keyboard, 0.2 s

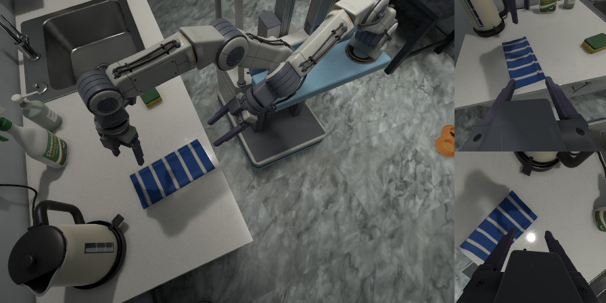R -307 583 239, -19 97 -14, -93 -14 34, 64. L -67 601 320, -73 66 -20, -27 0 96, 64. Camera 1630, -5 92 39, 100 5 0

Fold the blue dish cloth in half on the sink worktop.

L> d5 r3
